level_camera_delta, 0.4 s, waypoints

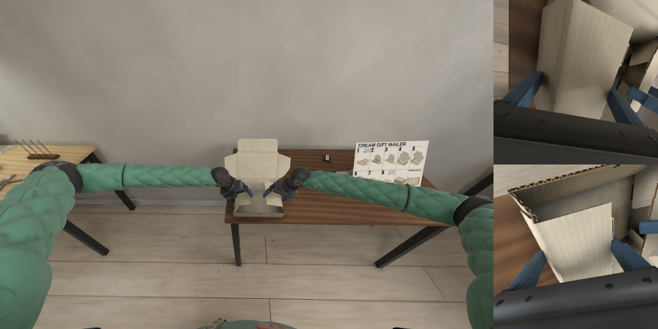R 143 699 528, -43 89 15, -90 -44 0, 101. L -27 698 530, 44 89 14, 90 -44 -1, 101. Base. Head 0 41. Camera 777, 0 66 75, 100 0 0

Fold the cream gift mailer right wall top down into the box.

R505511501499499505509 L495510502499499495509 B500500500
